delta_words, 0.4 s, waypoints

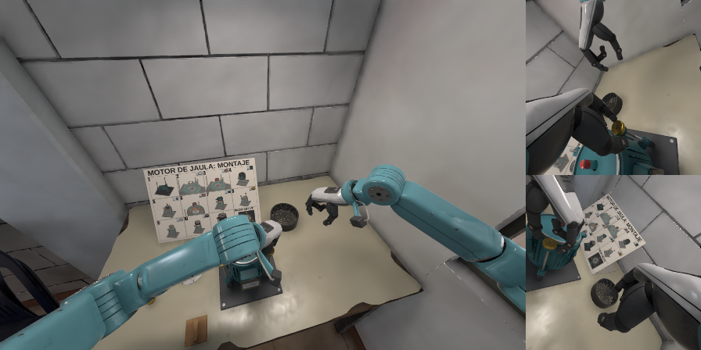R 172 446 341, -1 100 0, -69 0 73, 23, tips 15 20 124, 15 73 126, 6 43 74. L 19 478 251, 0 100 1, -52 0 -85, 20, tips 15 -22 124, 15 -72 125, 6 -43 74. Base. Camera 1432, 0 63 78, 100 0 0

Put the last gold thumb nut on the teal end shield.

R right 0 close 1t500500500i500500500m500500500 L up 9 open 3t500502500i500499500m500499500 B500500500
